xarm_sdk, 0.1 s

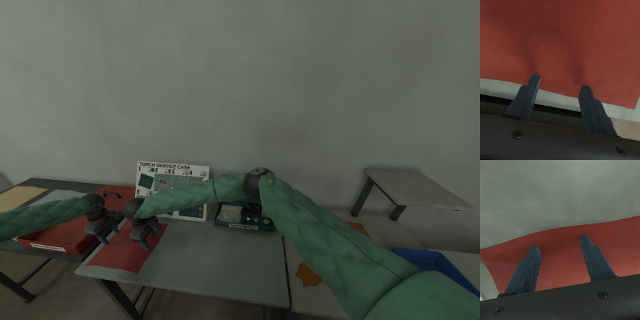R 630 391 30, 0 0 -100, -98 18 0, 50. L 666 593 28, 0 0 -100, -98 18 0, 51. Camera 154 6 723, 87 -4 -49, -4 -100 1
right.set_servo_cartesian([630.3, 390.9, 30.3, -179.9, -0.2, -100.3])
right.set_gripper_position(385)
left.set_servo_cartesian([665.7, 592.8, 28.2, 180.0, 0.2, -100.3])
left.set_gripper_position(391)

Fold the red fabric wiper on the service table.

right.set_servo_cartesian([630.4, 390.4, 21.1, -179.8, -0.1, -100.3])
left.set_servo_cartesian([665.8, 594.1, 20.9, 180.0, 0.2, -100.3])
